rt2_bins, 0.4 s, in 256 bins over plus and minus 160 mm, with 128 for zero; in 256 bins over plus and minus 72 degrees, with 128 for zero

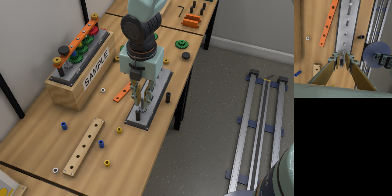R 616 -134 80, 0 0 -100, -100 0 0, 21. Camera 379 448 878, 22 -58 -78, -94 -35 0

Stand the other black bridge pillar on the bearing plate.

0 128 128 137 128 128 128 223
